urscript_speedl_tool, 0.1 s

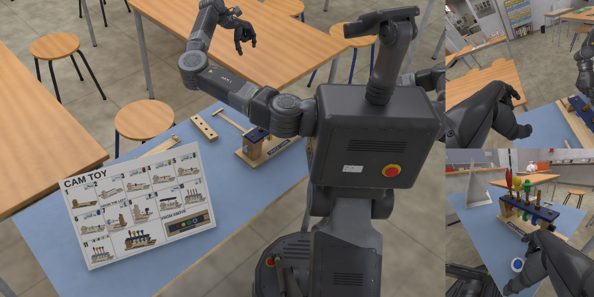R 367 1081 1110, -20 79 -58, -94 0 33, 70, tips 15 -11 123, 16 105 124, 6 44 78, -10 40 66, -22 40 60. L 90 826 1344, 25 94 -24, -69 0 -72, 39, tips 15 -9 124, 15 -84 126, 6 -43 74, -10 -40 66, -21 -39 60. Base. Camera 1878, 0 72 70, 100 0 0

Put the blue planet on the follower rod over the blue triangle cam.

speedl(in_tool([0.000, 0.000, 0.000, 0.00, 0.00, 0.00]), a=5) # right
rq_move(64) # right
set_thumb([0.000, 0.000, 0.000]) # right
set_index([0.000, 0.000, 0.000]) # right
set_middle([-0.002, -0.003, -0.010]) # right
set_ring([0.000, 0.000, 0.000]) # right
set_little([0.000, 0.000, 0.000]) # right
speedl(in_tool([0.000, 0.000, 0.000, 0.00, 0.00, 0.00]), a=5) # left
rq_move(150) # left
set_thumb([0.000, 0.000, 0.000]) # left
set_index([0.000, 0.000, 0.000]) # left
set_middle([0.000, 0.000, 0.000]) # left
set_ring([0.000, 0.000, 0.000]) # left
set_little([0.000, 0.000, 0.000]) # left
set_base([0.000, 0.000, 0.00])
